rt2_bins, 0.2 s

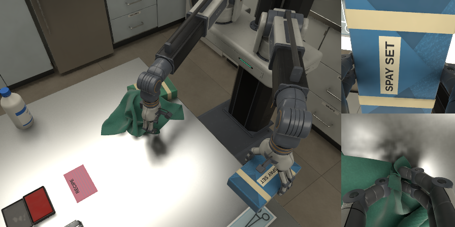R 635 128 895, 0 0 -100, 86 50 0, 0, tips 0 -7 143, 12 7 144, -12 6 145. L 511 561 1051, 0 0 -100, 9 -100 0, 109, tips 0 65 146, 12 -61 148, -12 -61 148. Camera 963 734 1810, -36 -53 -77, -82 57 0

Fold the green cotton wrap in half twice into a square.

0 128 130 133 128 128 128 255 128 128 128 128 128 128 128 128 128 128 128 128 128 128 128 66 128 128 128 128 128 128 128 128 128
